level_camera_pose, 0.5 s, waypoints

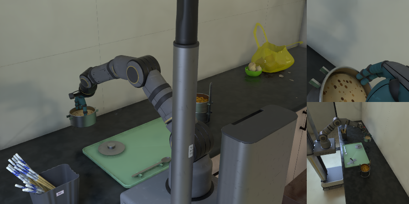R -302 684 1359, -1 100 1, -48 -2 88, 78, tips 13 -5 104, 20 86 104, 5 85 106. Base. Camera 819, 0 43 90, 100 1 0
R424671590499600501452498588078t500500500i500500500m500500500 B500500500

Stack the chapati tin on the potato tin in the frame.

R450656596500600502503498600081t499477489i500498501m499522493
